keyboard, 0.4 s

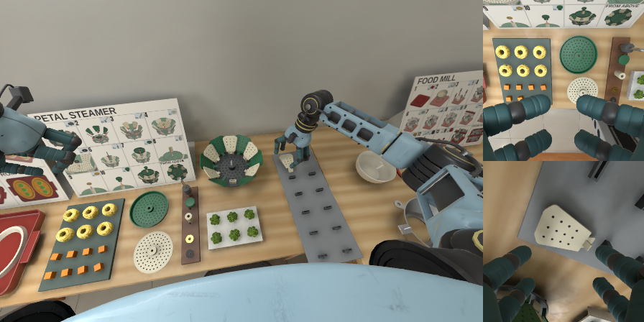R 170 570 387, -19 97 -16, 63 0 -78, 61, tips 19 -39 131, 19 39 131, -19 39 131, -19 -39 131. L -366 321 192, 0 100 0, 99 0 15, 20, tips 19 18 109, 19 -18 109, -19 -18 109, -19 18 109. Base. Head -9 57. Camera 643, 0 84 54, 100 0 0

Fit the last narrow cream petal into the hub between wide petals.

R> d4 r1 s2 k3 q16 j2
